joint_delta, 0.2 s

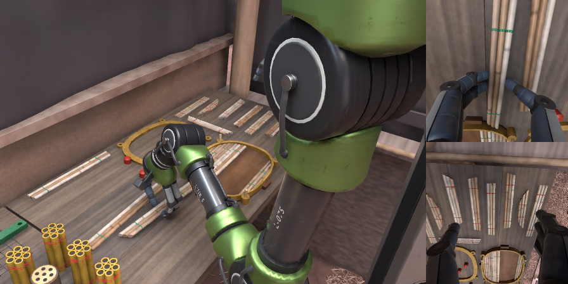R joints 63 22 107 36 -104 134, 362 -639 162, 0 0 -100, -100 0 0, 126, tips 0 -75 146, 12 74 147, -12 74 147. L joints -37 1 109 -17 -73 -155, 455 -21 22, 0 0 -100, 98 -20 0, 27, tips 0 23 145, 12 -21 147, -12 -21 146. Torso joints 597. Base. Camera 52 601 675, 34 -78 -53, -90 -43 5

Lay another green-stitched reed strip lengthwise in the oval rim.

L505516491496490505496t500498500i500502499m500501500 B500500500
